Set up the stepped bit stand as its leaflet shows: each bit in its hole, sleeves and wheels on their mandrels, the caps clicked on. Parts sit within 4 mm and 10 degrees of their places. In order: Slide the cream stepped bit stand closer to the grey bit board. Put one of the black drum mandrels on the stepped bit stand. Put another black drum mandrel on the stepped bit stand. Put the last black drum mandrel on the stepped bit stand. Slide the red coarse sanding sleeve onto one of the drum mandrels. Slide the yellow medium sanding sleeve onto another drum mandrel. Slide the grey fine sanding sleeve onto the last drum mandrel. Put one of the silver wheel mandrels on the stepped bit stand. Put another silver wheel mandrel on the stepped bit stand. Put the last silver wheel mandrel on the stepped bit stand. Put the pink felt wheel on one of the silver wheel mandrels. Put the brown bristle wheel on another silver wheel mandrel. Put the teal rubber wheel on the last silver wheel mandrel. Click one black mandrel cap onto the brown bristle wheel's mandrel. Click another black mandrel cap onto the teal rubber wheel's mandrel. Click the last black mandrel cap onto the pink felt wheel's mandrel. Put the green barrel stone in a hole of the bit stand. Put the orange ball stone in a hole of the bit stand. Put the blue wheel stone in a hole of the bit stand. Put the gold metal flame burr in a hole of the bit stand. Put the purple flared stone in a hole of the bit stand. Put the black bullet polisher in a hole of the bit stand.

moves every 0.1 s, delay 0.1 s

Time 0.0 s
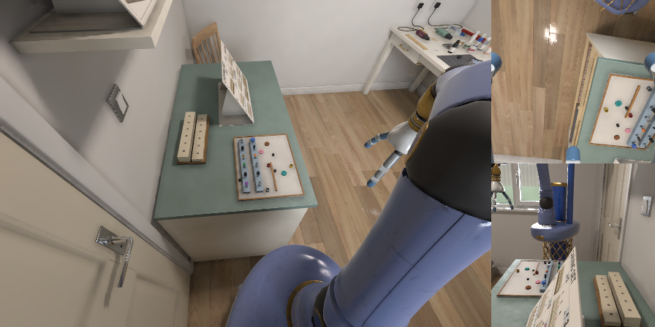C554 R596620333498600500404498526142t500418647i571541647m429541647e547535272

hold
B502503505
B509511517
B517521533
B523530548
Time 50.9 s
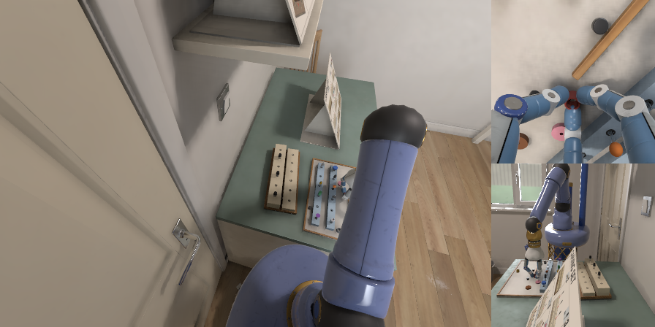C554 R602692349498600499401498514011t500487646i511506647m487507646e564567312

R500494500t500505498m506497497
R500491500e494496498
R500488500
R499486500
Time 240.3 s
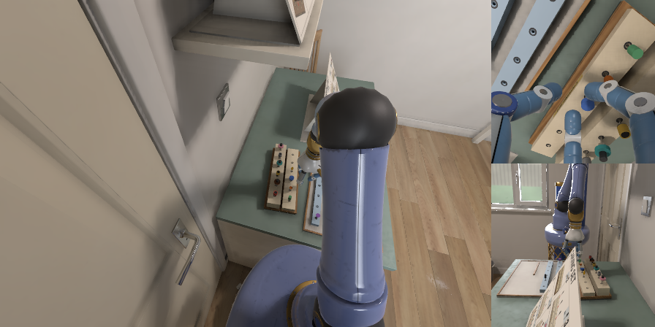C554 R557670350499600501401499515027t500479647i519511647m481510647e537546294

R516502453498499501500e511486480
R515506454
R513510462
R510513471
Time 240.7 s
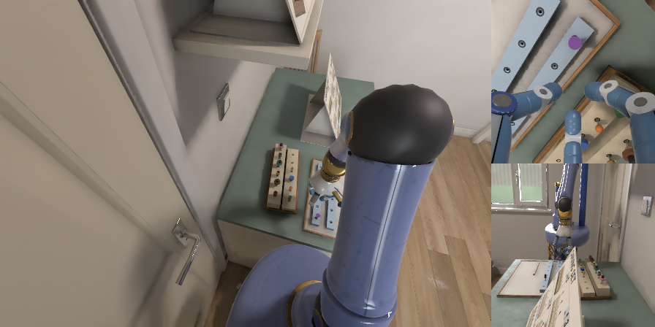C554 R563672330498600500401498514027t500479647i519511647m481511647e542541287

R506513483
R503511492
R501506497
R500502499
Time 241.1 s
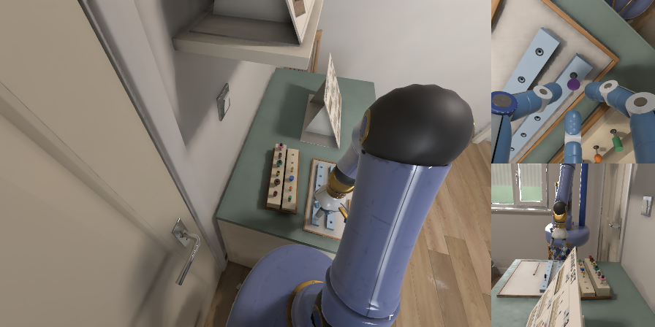C554 R565677323498600500401498514027t500479647i519511647m481511647e545542289

hold
R500500500
R500501500
R500505500
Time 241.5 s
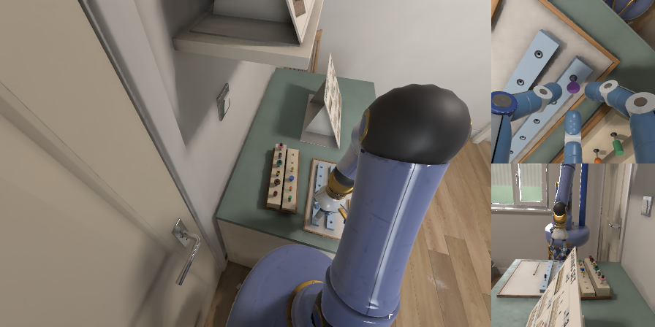C554 R565677323498600499401498514027t500479647i519511647m481511647e545542289

R500510500
R500513500500499500500
R500513500
R500509500
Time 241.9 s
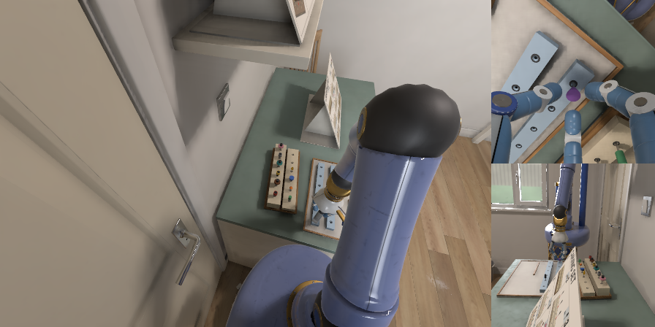C554 R565682323498600499401498513027t500479647i519511647m481511647e547545293

R500506500
R500503500
hold
hold
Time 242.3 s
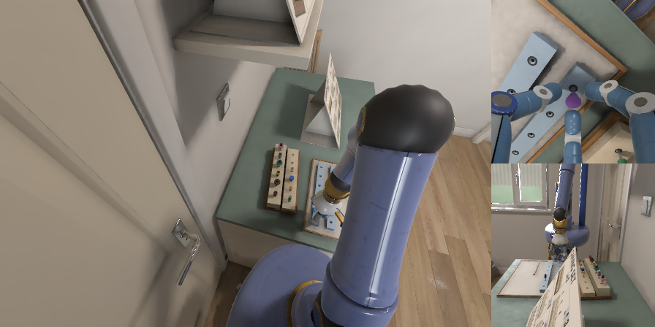C554 R565684323498600499401498513027t500479647i519511647m481511647e547546295

Rt500502500i497498499m503498499
Rt500505500i495497499m505497499
Ri495497500m505497500
Rt500505500i496498500m504498500
Rt500505500i496498500m504498500
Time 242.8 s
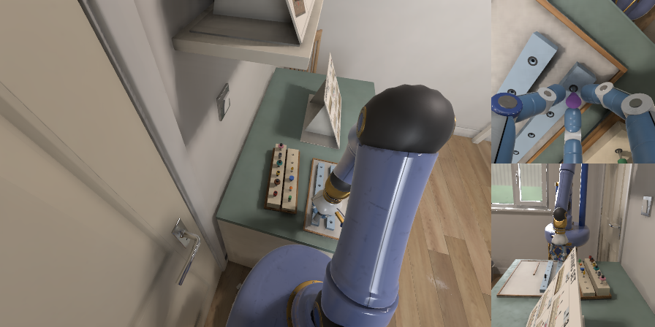C554 R565684323498600499401498513016t500484647i514508647m486508647e547546295

Rt500505500i495497500m505498500
Rt500501500i498499500m502499500
R500497500t500503498i496497497m504497497
R500493500t500504497i494496496m506496496
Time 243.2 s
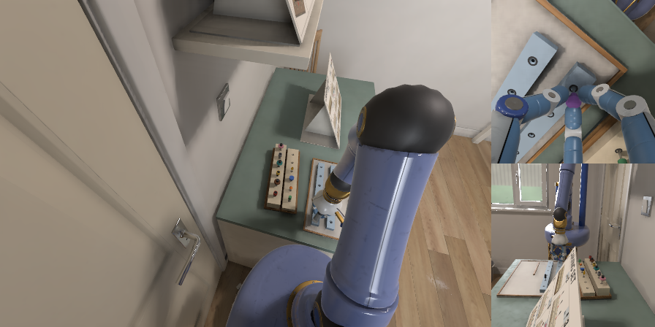C554 R565684323498600499401498514012t500486647i512507647m488507647e547546294

R500487500i495497497
R500483500m505498497
R500481500
R500481500
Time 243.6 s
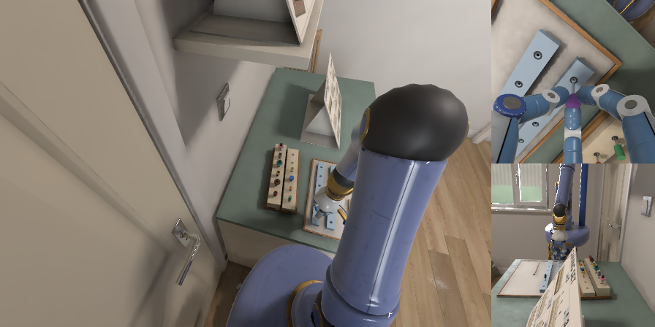C554 R565677323498600500401498514010t500487646i512507646m489506646e545542288

R500488500
R500496500
hold
hold
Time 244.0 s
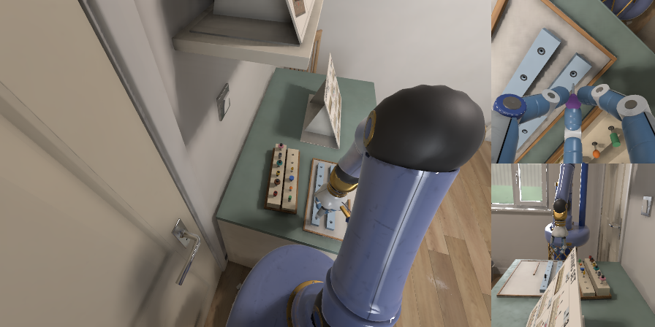C554 R565674323498600499401498514010t500487646i511507646m489506646e544540286

R499495505
R497490513
R494489526500501500500e489503506
R492490538
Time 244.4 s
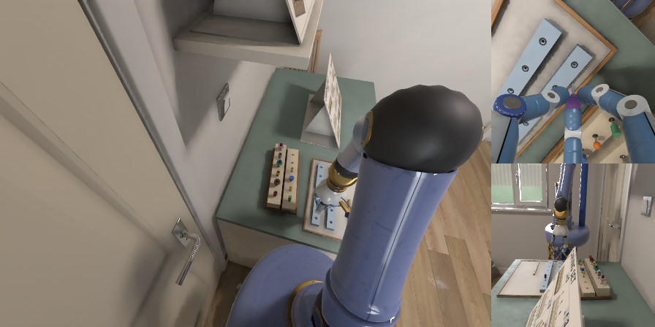C553 R564670329498600499401498514010t500487646i511507646m489506646e542541287

R489492547
R488494550500501500500
R488496551
R488498552
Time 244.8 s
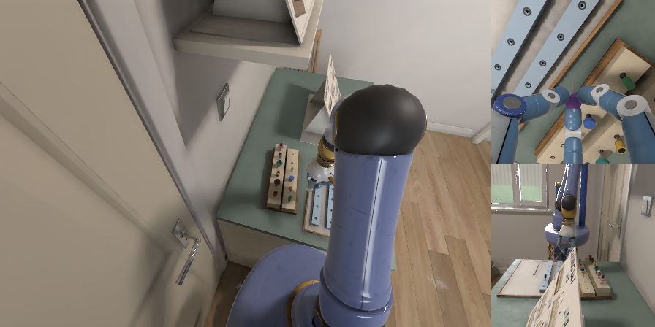C554 R559667351498600498401498515010t500487646i511507646m489507646e537547296

R488500551501501500500e491523526
R488501551e491526527
R488503551e495528527
R489506549t500503499i495497497m504497498e498531527
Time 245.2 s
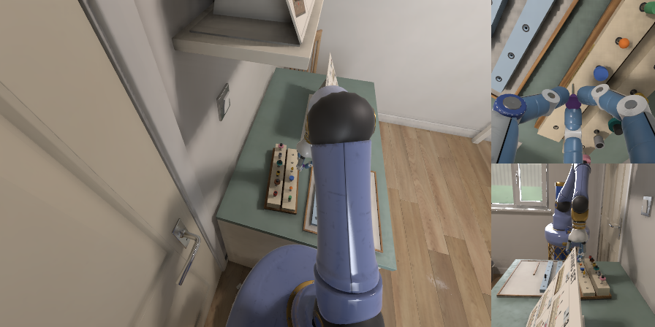C554 R554668373498600498401499516010t500487646i511507646m489507646e534559309

R492510540e499529523
R494514528501501500500
R497514515
R500513506
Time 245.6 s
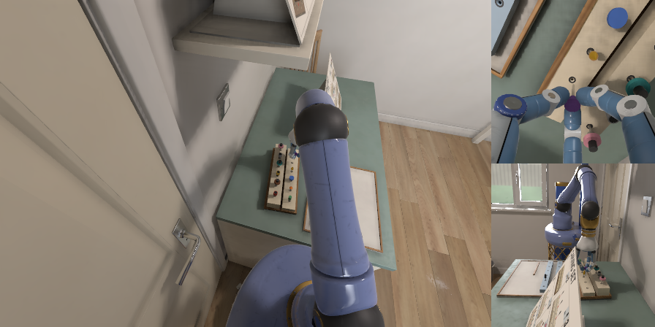C554 R551673386499600498401499517009t500487646i510506645m489506646e534571317

R501508501
R500505500
R500502500501500500500
R500501500i497498499
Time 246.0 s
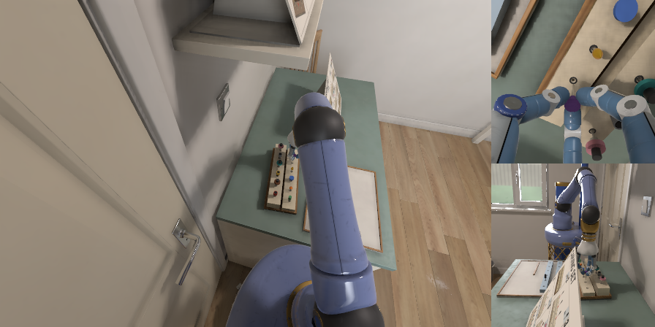C554 R551676387498600499401499517009t500487646i510506645m489506646e534572318

hold
hold
R500501499
R500503499
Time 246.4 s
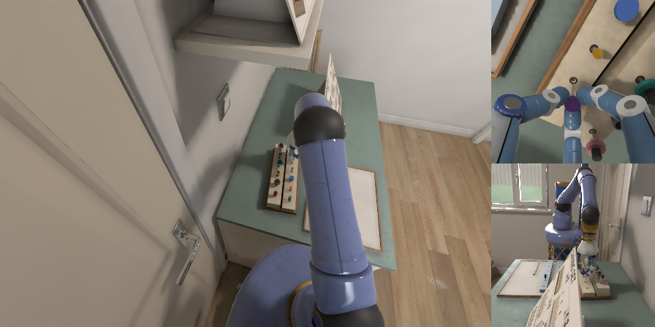C554 R551676387498600499401499517009t500487646i510506646m489506646e534572318

R500505499
R501506500
R501505500
R500504500
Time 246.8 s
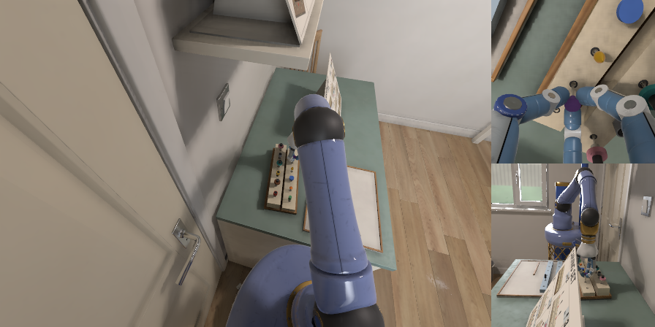C554 R551679387498600499401499517009t500487646i510506646m489506646e534573319

R500503500
R500503500
R500504500
R500505500
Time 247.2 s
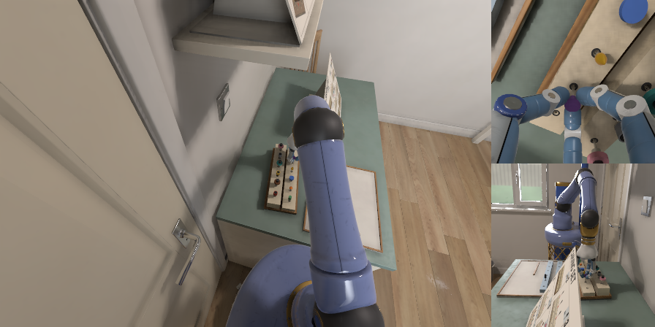C554 R551680387498600499401499517009t500487646i510506646m489506646e534574319

R500505500
R500505499
R500504499
R500502500
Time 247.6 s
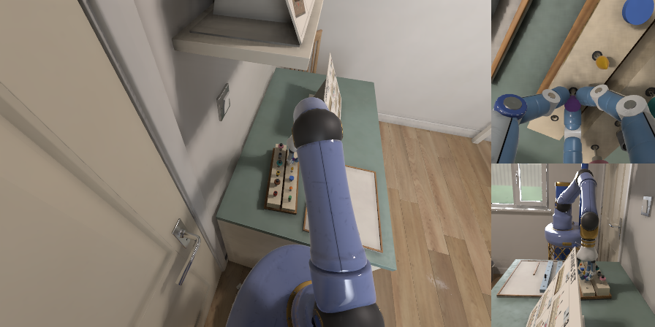C554 R551683387498600499401499517009t500487646i510506646m489506646e534575320

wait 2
Ri498498499m502498499
Rt500501500i499499500m501499500
Rt500499500i501500500m499500500
Ri501501500m499501500
Rt500498500i502501500m498501500
R500500500t500497500i502502500m498502500
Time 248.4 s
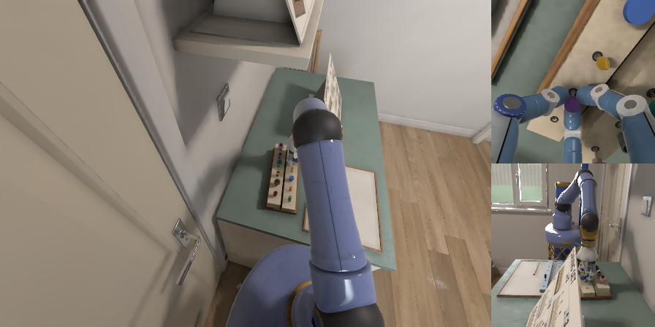C554 R551683387498600499401499517011t500486646i512506646m488506646e534575320

Rt500495500i505503500m496503500
Rt500495500m496503500
hold
Ri502501501m498501501
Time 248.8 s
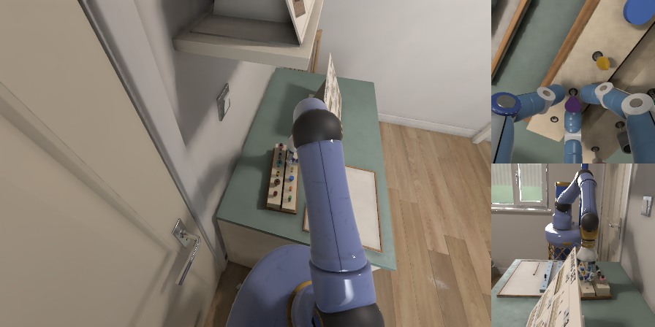C554 R551683387498600499401499517021t500481646i516509646m484509646e534575320

R500499500
R501492500m499501501
R503484499
R512480494500501500500
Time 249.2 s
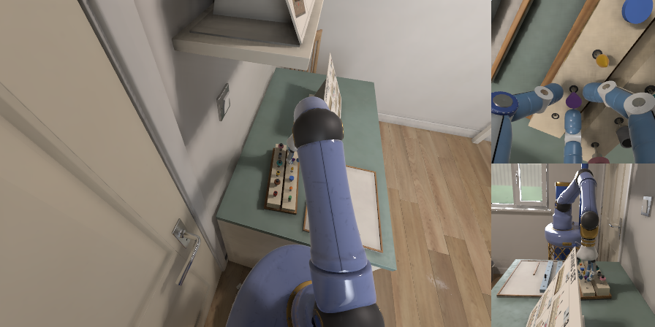C554 R551679387498600500401499517024t500480646i517510647m483510647e534573319

R522480489m501500500
R533485485500502501500e513486492
R542490481500503501500
R545494479499503500500
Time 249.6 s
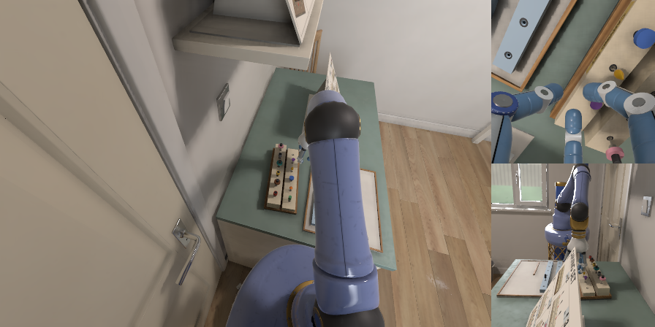C554 R565673380498600500402498520024t500480646i517510647m483510647e540566315

R545496478499503500500
R545500478500503500500
R544504480500503499500
R536509484499503499500
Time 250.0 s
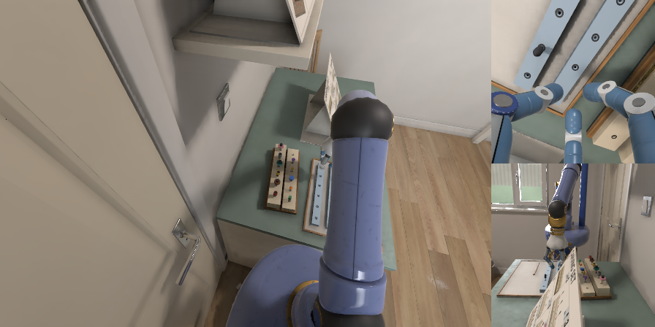C554 R585673371498600500403498524024t500480646i517510647m483510647e551563312

R527513487e513506503
R516513492500501500500e507506504
R507511496
R502506499
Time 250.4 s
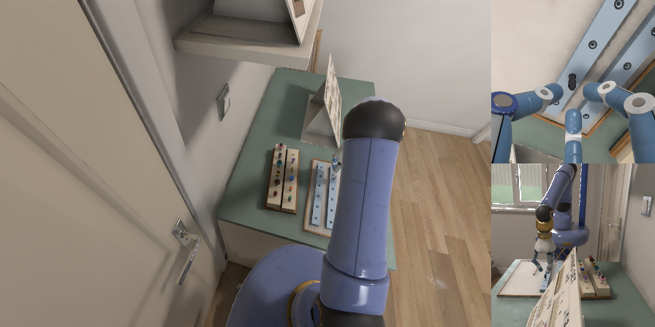C554 R593678367498600499404498526024t500480646i517510647m483510647e555566314

hold
R500500500
hold
R500501500
R500505500
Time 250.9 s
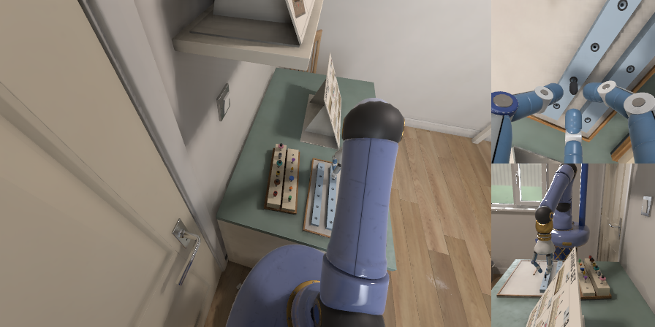C554 R593679367498600499404498526024t500480646i517510647m483510647e555566314

R499510500
R499512500
R500512500
R500510500
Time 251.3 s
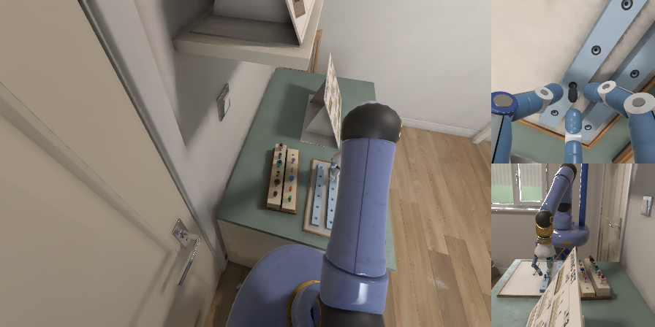C554 R593684367498600499404498526024t500480646i517510647m483510647e556569316

R500507500
R500503499
hold
hold
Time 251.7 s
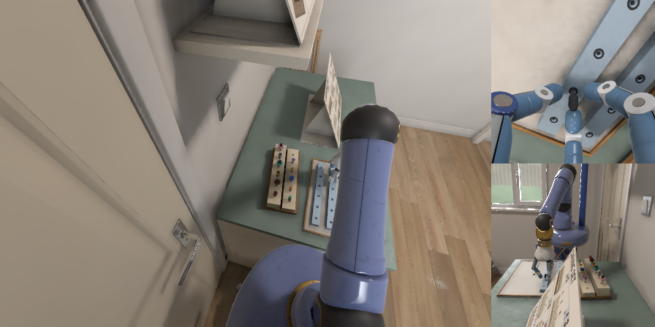C554 R593686367498600499404498526024t500480646i517510647m483510647e556570316

Rt500501501i498499500m502498500
Rt500504501i495497500m504497500
Rm505497500
Rt500506500i495497500m505497500
Rt500506500i495497500m505497500
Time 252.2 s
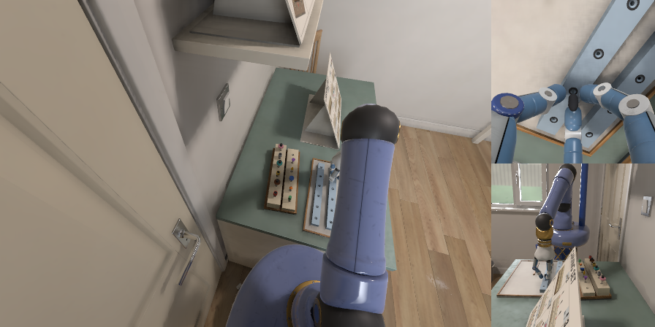C554 R593686367498600499404498526013t500484647i513507647m488507647e556570316

Rt500506500i495497500m505497500
Rt500506500i495497500m505497500
Rt500503498i496498498m504498498
Rt500506496i492495495m508496495
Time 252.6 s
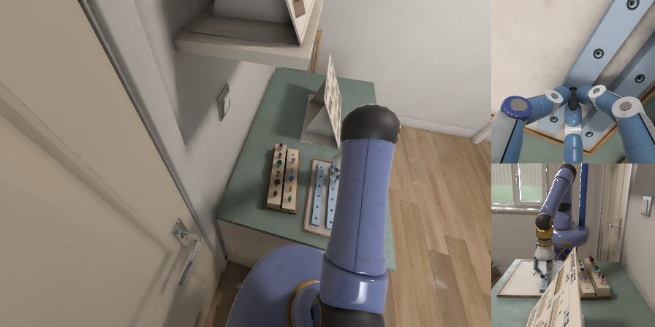C554 R593686367498600499404498526006t500489648i510506648m491506648e556570316

Ri492495494m508495494
hold
R500497500m507496496
R500493500i492496496
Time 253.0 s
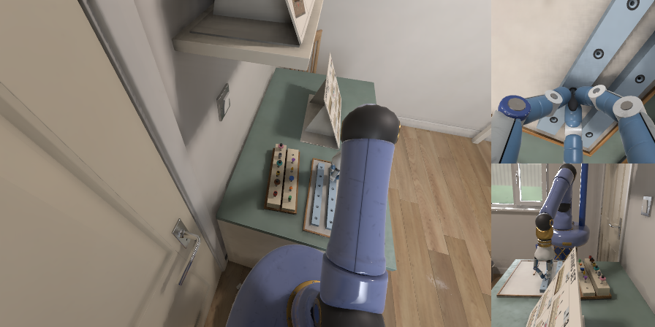C554 R593685367498600499404498526005t500489647i510505647m491505647e556570316

R499487500
R499483500
R500480500
R501481499
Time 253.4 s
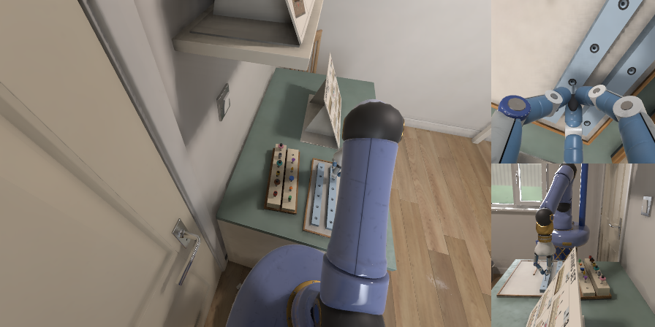C554 R593678367498600500404498526005t500489647i510505647m492505647e555566314

R501488499
R500496500
hold
hold
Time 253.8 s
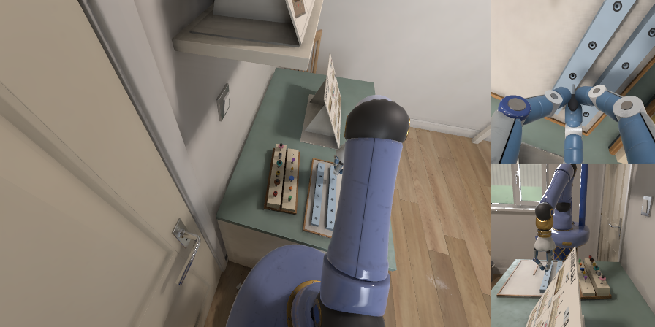C554 R593675367498600499404498526005t500489647i510505647m492505647e555564312

R496495503
R491490507500499500500i492497496m506495496
R481488515
R471490523500498500500e482505505
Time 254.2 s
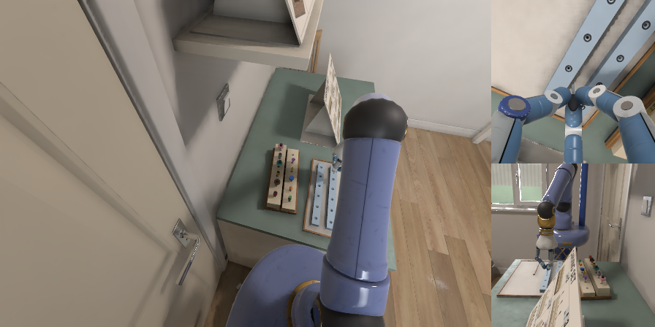C554 R588672370498600499403498526006t500489647i510506647m491505647e552564313

R464492530500497500500e479509508
R460494532500497500500
R459496532500497500500
R460498532500497500500
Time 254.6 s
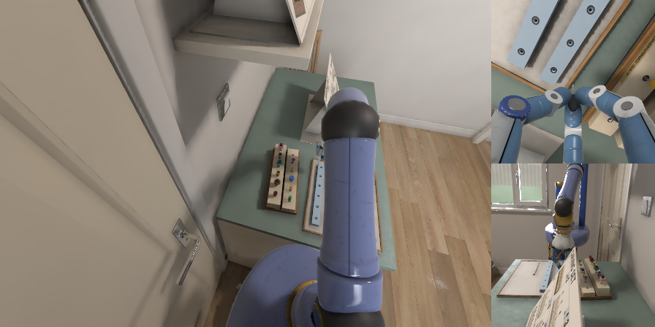C554 R572669384498600499402499521005t500489647i510506647m491505647e544568317

R460501532500497501500
R463505529501498501500
R470510522501498500500
R479514515
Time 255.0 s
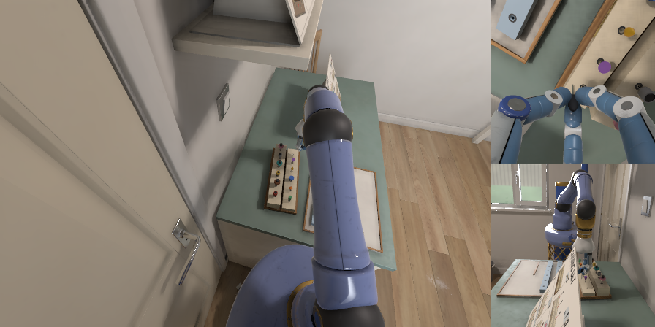C554 R556671396498600498402499518005t500489647i509506647m491505647e539578322

R490514509
R498511503
R500508500
R500505500
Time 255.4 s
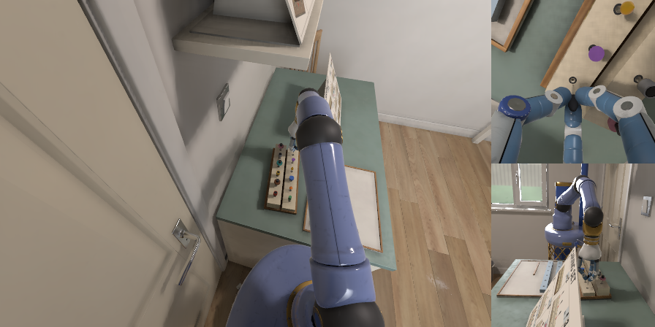C554 R553676399498600499402498517005t500489647i509506647m491505647e538583324

hold
hold
hold
R501501499
R501504499
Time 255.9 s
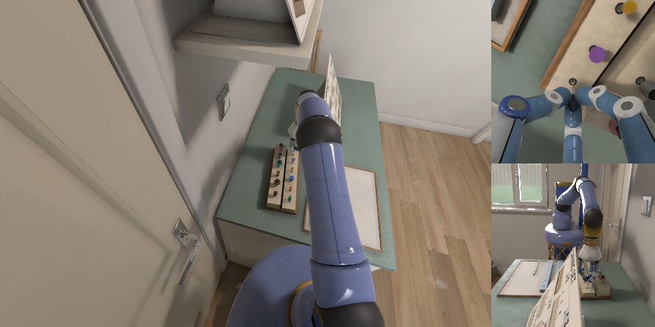C554 R553677399498600499402498517005t500489647i509506647m491505647e538583324

R500505499
R500504500
R500503500
R500503500
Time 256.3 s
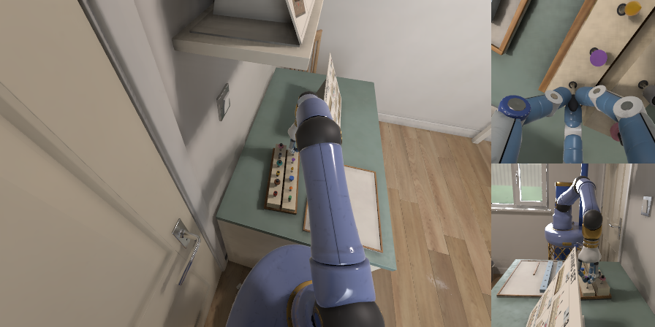C554 R553679398498600499402498517005t500489647i509506647m491505647e538584324

R500503500e497503501
R500504500
R500504500
R500504500
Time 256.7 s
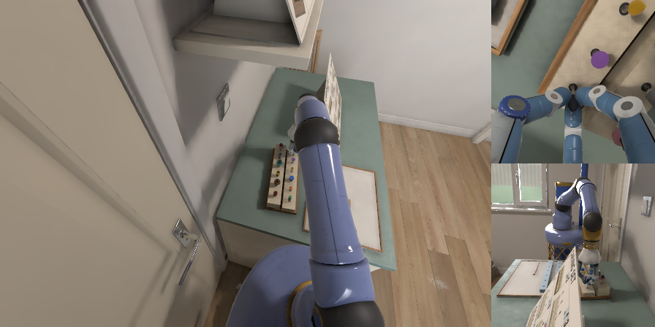C554 R553681398498600499402498517005t500489647i509506647m491505647e538585325

R500505499
R500505499
R500504500
Ri492495495
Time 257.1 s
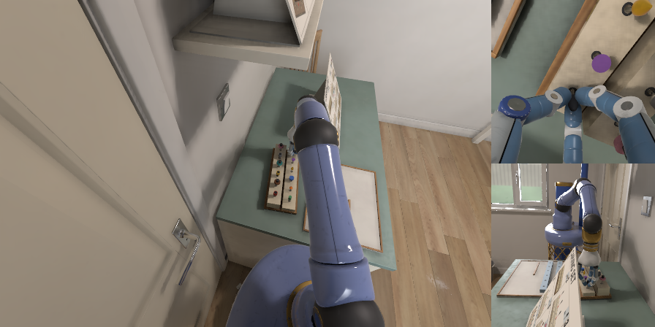C554 R553683398498600499402498517005t500489647i509506647m491505646e538586325

hold
hold
Rt500503499i496498498m503498498
Rt500501500i500501500m501500500
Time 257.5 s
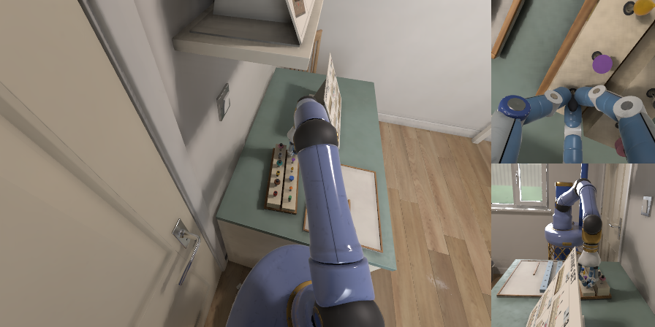C554 R553683398498600499402498517006t500489647i509505646m491505646e538586325

Rt500499500i501501500m499501500
Rt500498500i501501500m499501500
Rt500498500i502501500m498501500
Rt500497500i502501500m497501500
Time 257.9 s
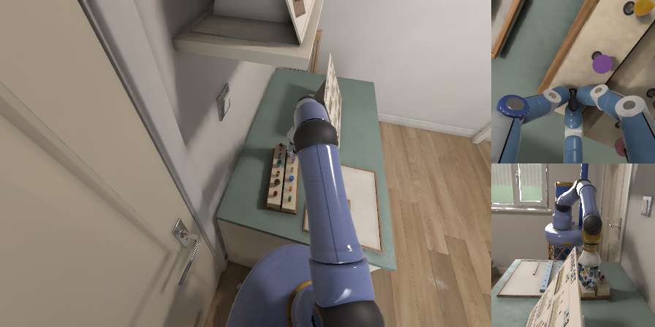C554 R553683398498600499402498517010t500487647i511507647m489506647e538586325

Rt500495500i505503500m495503500
Ri504502500
Rm497502500
hold
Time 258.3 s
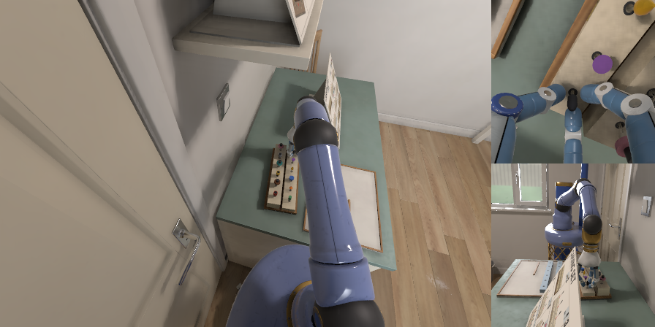C554 R553683398498600499402498517020t500482647i515509647m485509647e538586325

R501495500
R501486500
R503474496500499500500t500495500i504502500m496502500
R506464489500497500500t500490500i509505500m491505500
